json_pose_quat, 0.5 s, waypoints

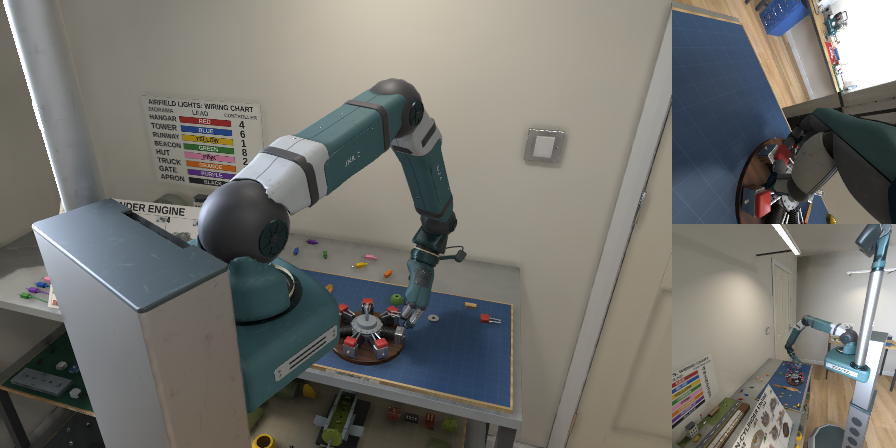R 493 24 79, -8 36 -93, -85 -51 -12, 10, tips 18 29 107, 18 64 108, 6 45 63. Base. Camera -278 -458 794, 66 59 -47, 66 -75 -1
{"arm": {"position": [0.493, 0.024, 0.079], "rotation": [0.140, -0.861, 0.474, 0.124], "gripper": 0.010, "thumb": [0.018, 0.029, 0.107], "index": [0.018, 0.064, 0.108], "middle": [0.006, 0.045, 0.063]}, "base": [0.000, 0.000, 0.000]}

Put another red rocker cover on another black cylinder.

{"arm": {"position": [0.474, 0.029, 0.070], "rotation": [0.074, -0.831, 0.537, 0.125], "gripper": 0.000, "thumb": [0.018, 0.034, 0.105], "index": [0.019, 0.057, 0.105]}}
